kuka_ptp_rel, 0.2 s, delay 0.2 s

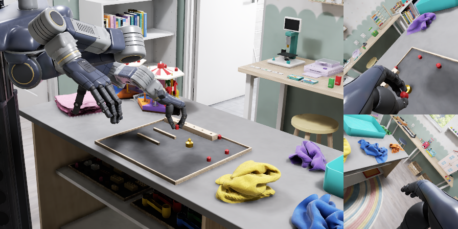R joints 4 106 62 109 -76 -112 -86, 297 -471 386, 1 0 -100, 94 -34 1, 96, tips 15 -12 123, 21 106 124, 4 106 125, -13 107 122, -28 104 102. L joints 36 53 -86 103 12 -97 81, 489 142 115, 8 4 -100, -90 -43 -9, 8, tips 14 -35 125, 24 -59 125, 6 -57 125, -10 -41 59, -22 -41 53. Torso joints 577. Base. Camera 502 -1612 816, -2 94 -35, 100 3 2

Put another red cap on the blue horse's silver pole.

R: PTP_REL {A1 -0.03, A2 0.12, A3 -0.19, A4 -0.13, A5 -0.13, A6 -0.09, A7 0.13}
L: PTP_REL {A1 9.77, A2 1.60, A3 0.16, A4 4.32, A5 3.72, A6 2.04, A7 -5.51}
L: GRIP(0.0)
SET_torso({t1 -1.3})
